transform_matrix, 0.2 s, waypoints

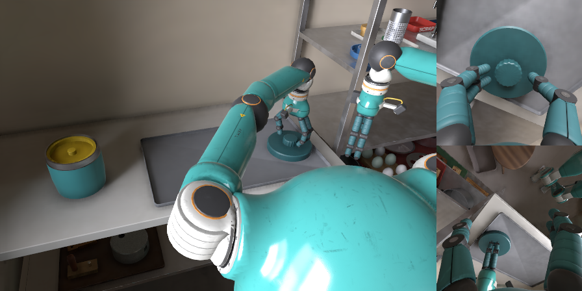R 378 -251 986, 0 0 -100, -76 64 0, 126, tips 0 -75 146, 12 74 147, -12 74 147. L 569 -147 872, 0 0 -100, 82 58 0, 64, tips 0 41 146, 12 -40 147, -12 -40 147. Base. Camera -294 301 1534, 78 -18 -60, -21 -98 2
right matrix: -0.645 -0.764 -0.003 0.378 -0.764 0.645 -0.003 -0.251 0.004 0.001 -1.000 0.986; gripper: 0.126; thumb: 0.000 -0.075 0.146; index: 0.012 0.074 0.147; middle: -0.012 0.074 0.147
left matrix: -0.577 0.817 -0.004 0.569 0.817 0.577 -0.001 -0.147 0.002 -0.004 -1.000 0.872; gripper: 0.064; thumb: 0.000 0.041 0.146; index: 0.012 -0.040 0.147; middle: -0.012 -0.040 0.147
base: 0.000 0.000 0.000

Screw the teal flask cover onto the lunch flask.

left matrix: -0.576 0.817 -0.004 0.569 0.817 0.576 -0.001 -0.147 0.001 -0.003 -1.000 0.866; middle: -0.012 -0.039 0.147
